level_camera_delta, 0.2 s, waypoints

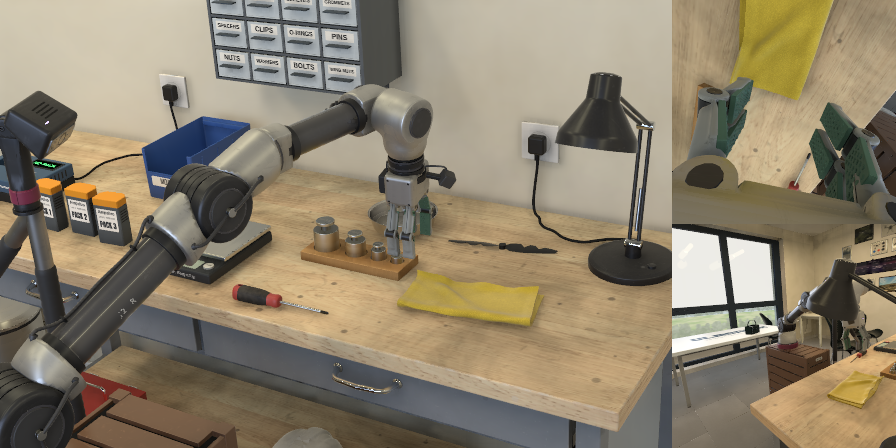R 68 898 1832, 0 99 13, -44 12 -89, 70. Camera 1942, -3 43 90, 100 7 0

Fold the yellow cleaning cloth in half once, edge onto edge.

R490484455489499499540
